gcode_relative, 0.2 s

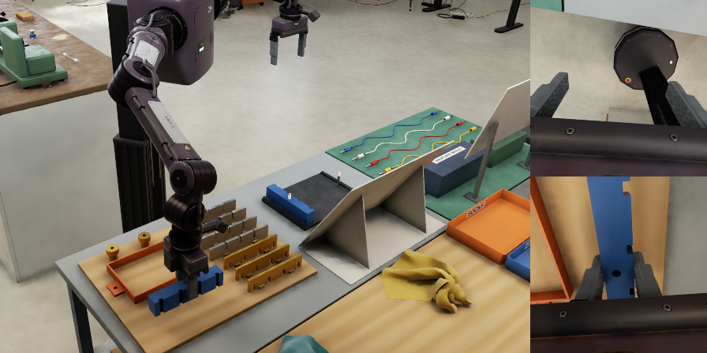R 349 -713 85, 0 0 -100, 80 -60 0, 30. L 386 48 379, 0 1 -100, -51 -86 -1, 110. Base. Camera 721 -1591 962, -20 83 -52, 97 26 5

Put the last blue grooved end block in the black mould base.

T1 G91 G1 X0.6 Y-0.4 Z3.6 A0.0 B0.0 C0.0 S0.0
T2 G91 G1 X0.4 Y-0.2 Z-0.1
